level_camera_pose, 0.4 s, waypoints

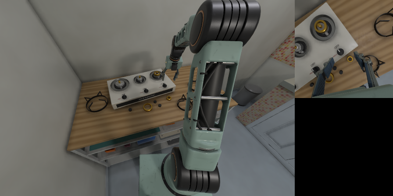R 168 473 619, 0 98 20, 100 0 0, 78. Camera 1513, 0 75 66, 100 0 0
R542618405500598520600500500078

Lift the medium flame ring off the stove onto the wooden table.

R525622442499595530600499505078
